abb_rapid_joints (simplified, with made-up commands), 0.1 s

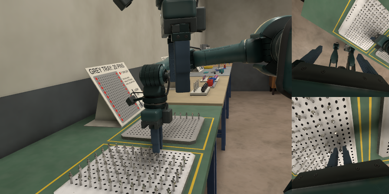R joints 84 33 -92 102 -96 86 -91, 442 -107 45, 0 0 -100, -33 -94 0, 15. L joints 112 37 -84 106 -68 103 -108, 397 126 268, 0 0 -100, 0 -100 0, 110. Torso joints 380. Base. Camera 436 520 319, 5 -98 -19, -100 -4 -7
T_ROB_R: MoveAbsJ [83.9,33.0,-91.8,102.4,-96.2,86.1,-91.2], v10, fine, tool0;
T_ROB_R: g_MoveTo 15.3;
T_ROB_L: MoveAbsJ [111.8,36.6,-84.4,105.6,-67.7,102.6,-107.5], v10, fine, tool0;
T_ROB_L: g_MoveTo 110.0;
Set_torso [379.7];
Set_base [0.0,0.0,0.0];

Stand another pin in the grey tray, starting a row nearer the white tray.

T_ROB_R: MoveAbsJ [83.3,32.9,-92.1,102.2,-96.9,85.5,-91.2], v50, fine, tool0;
